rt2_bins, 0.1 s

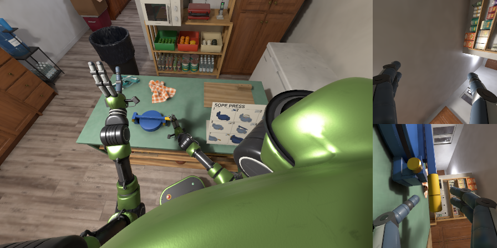R 555 -139 70, 100 3 5, -5 0 100, 60, tips 0 -40 146, 12 37 146, -12 38 146. L 556 48 535, 61 -23 76, 72 -26 -65, 126, tips 0 75 145, 12 -74 147, -12 -74 147. Base. Camera 92 -29 818, 45 -22 -87, -43 -90 0

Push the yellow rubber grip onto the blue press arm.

0 118 128 129 128 128 128 131 128 128 128 128 128 128 128 128 128 128 128 128 128 128 128 0 128 128 128 128 128 128 128 128 128 128 128 128
